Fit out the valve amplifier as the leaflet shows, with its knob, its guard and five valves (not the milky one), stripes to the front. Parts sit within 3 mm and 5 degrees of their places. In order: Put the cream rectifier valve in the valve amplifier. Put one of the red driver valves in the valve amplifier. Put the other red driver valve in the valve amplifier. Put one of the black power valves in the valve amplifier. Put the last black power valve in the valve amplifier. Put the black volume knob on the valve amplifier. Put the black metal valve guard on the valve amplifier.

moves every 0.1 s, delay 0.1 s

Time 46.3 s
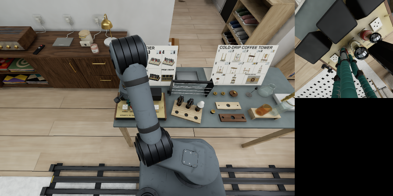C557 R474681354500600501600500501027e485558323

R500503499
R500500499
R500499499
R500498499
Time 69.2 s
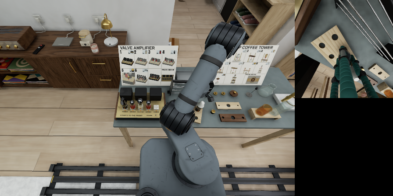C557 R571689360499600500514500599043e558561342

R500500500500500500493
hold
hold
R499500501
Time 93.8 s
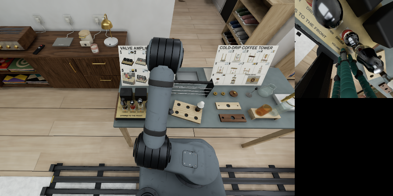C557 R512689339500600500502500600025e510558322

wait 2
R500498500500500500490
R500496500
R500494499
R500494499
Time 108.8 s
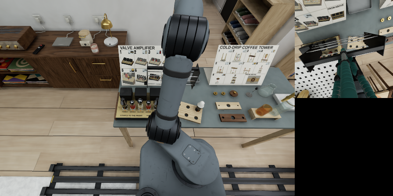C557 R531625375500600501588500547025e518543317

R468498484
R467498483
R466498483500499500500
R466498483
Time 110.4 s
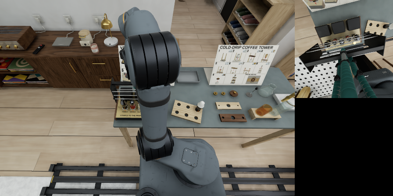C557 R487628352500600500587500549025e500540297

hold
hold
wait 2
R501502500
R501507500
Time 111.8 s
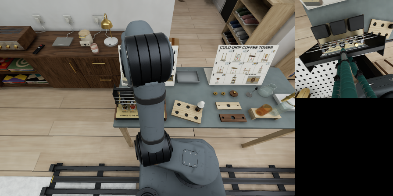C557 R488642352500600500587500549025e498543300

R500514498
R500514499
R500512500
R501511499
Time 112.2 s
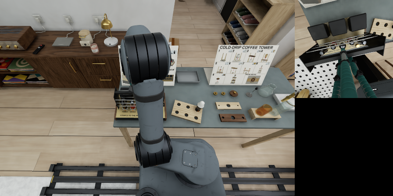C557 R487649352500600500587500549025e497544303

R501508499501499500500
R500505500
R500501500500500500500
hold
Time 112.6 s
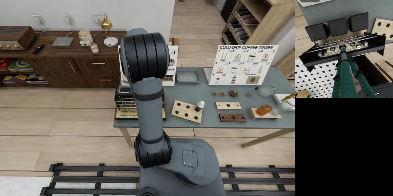C557 R488653352500600500587500549025e497545304

hold
hold
R500500500
R500501500
R500501500
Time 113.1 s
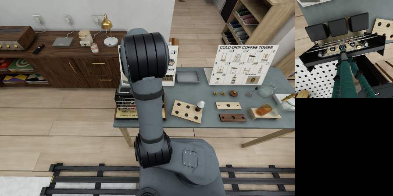C557 R488653352500600500587500549025e497545305

R500501500
R500502500500501500500
R499503499
R499503499
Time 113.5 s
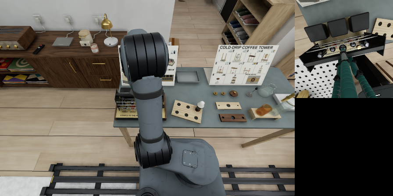C557 R487654352500600500587500548025e496546305

R500503499
R501502500
hold
hold
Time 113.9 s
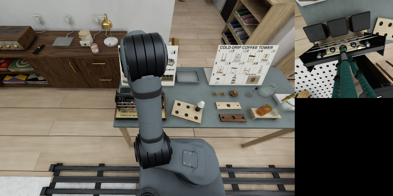C557 R487656352500600500587500549025e496546306

R500499500
hold
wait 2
R500500500
R500501500
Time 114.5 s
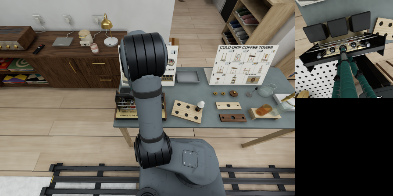C557 R487656352500600500587500549025e496546306

R500502500
R500503500
R500503500
R500503500
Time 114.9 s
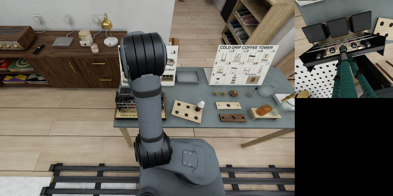C557 R487658352500600500587500549025e496547307

R500503500
R500503500
R500504500
R500505500
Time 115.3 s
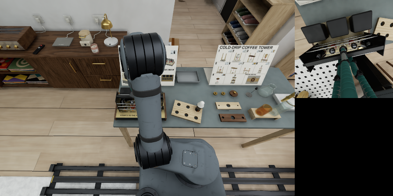C557 R487659353500600500587500549025e495547308

R500506500
hold
R501507500
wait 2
R501506500
R501504500
R501502500
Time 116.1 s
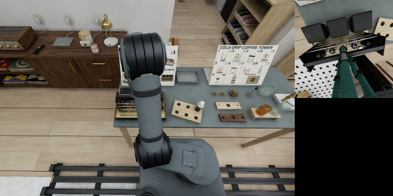C557 R487659353500600501587500549025e495547308

R501500500
R501499500
R501498500
hold
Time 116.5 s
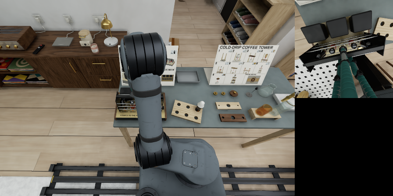C557 R488659352500600500587500549025e496547308

R500498500
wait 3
R500499500
R500500500
R500502500
R500503500500499500500
hold
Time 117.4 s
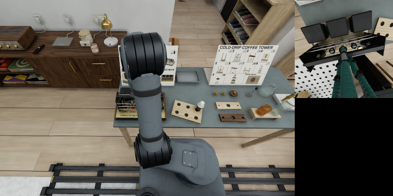C557 R487659353500600500587500549025e496547308

R500504500
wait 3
R500503500
R500501500500500500504
hold
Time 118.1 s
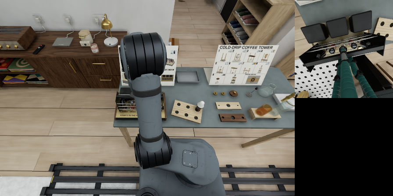C557 R487659352500600501587500549025e496547308

R500501500500500500515
R500501500500500500513
hold
hold
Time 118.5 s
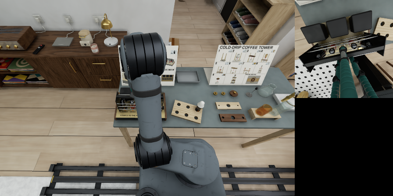C557 R487659352500600501587500549038e496547308

R500500500500500500512
hold
hold
hold
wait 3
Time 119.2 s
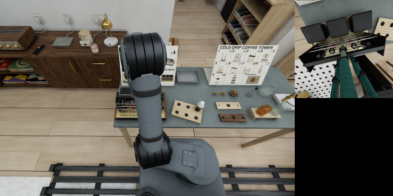C557 R487659352500600501587500549043e496547308

hold
R500499500500500500503
R500493500
R499486500
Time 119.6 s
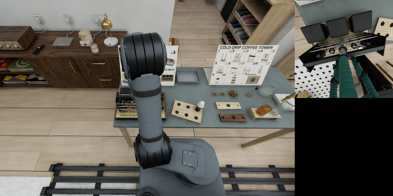C557 R487659352500600500587500549053e496547308

R500478500
R501471500499499500507
R502469500
R505469501500500500520
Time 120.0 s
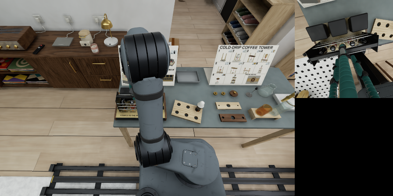C557 R487650352500600500587500549056e497544303

R515468503500501500500
R525468504499501500524
R530477506
R531487507499500500519
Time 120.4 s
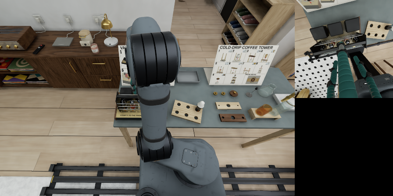C557 R494635353500600501587500549079e501541298

R532493509
R534495510500500499514
R536496509
R537496508500500500514
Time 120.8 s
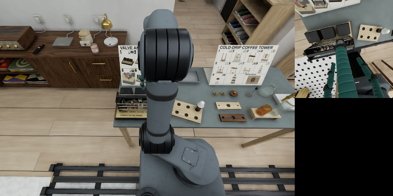C557 R508631357499600500587500549101e507540300

R539497509
R541498510500500499512
R544498510
R545498508500500500507
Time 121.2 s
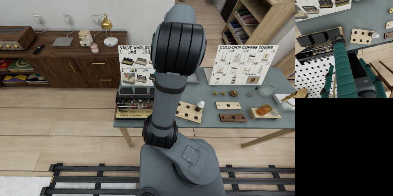C557 R525630361500600501587500549119e513540305

R542499508e517505516
R537499510500501499503
R527499508
R519500506500500499500
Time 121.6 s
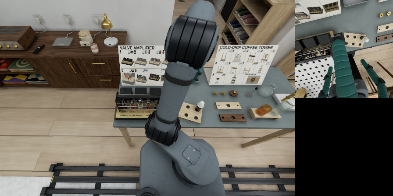C557 R543629365499600500587501549128e521542312

R512501503
R505500501
R501500500
hold
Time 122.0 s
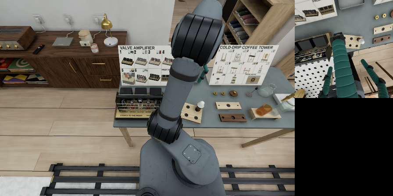C557 R549629366500600500587500549128e524542314

hold
hold
hold
hold
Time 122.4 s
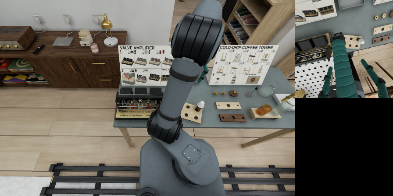C557 R549629366500600500587500549128e524542314

hold
hold
hold
hold
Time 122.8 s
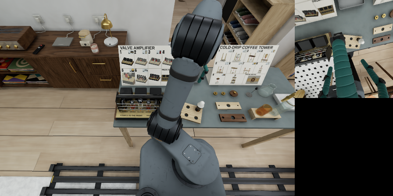C557 R549629366500600500587500549128e524542314

done
